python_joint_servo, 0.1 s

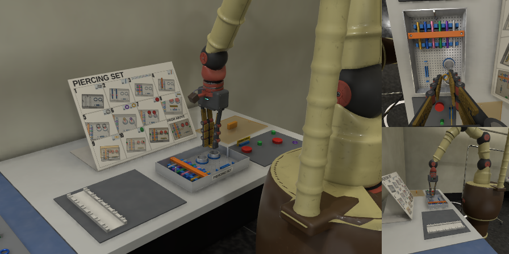R joints 1 11 43 96 -2 29 82, 527 -10 72, 0 -2 -100, 99 15 0, 19. Torso joints 298. Base. Camera -428 726 605, 77 -52 -37, -56 -83 2
arm.servo_j([0.015, 0.200, 0.750, 1.674, -0.031, 0.509, 1.432])
arm.gripper.move(0.019)
torso.move(0.298)
base.move(0.000, 0.000, 0.000)

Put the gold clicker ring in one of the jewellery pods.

arm.servo_j([-0.024, 0.226, 0.751, 1.654, -0.009, 0.504, 1.453])
arm.gripper.move(0.018)
